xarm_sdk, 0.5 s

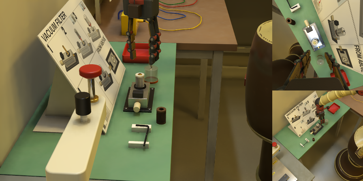R 479 279 122, -2 -5 -100, 99 -15 -2, 56. Camera 76 1458 616, 31 -84 -44, -94 -33 -1
arm.set_servo_cartesian([478.8, 278.8, 122.1, -179.1, 3.2, 81.4])
arm.set_gripper_position(361)

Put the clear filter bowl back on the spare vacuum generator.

arm.set_servo_cartesian([477.5, 219.2, 103.9, -179.7, 0.2, 100.9])
arm.set_gripper_position(380)
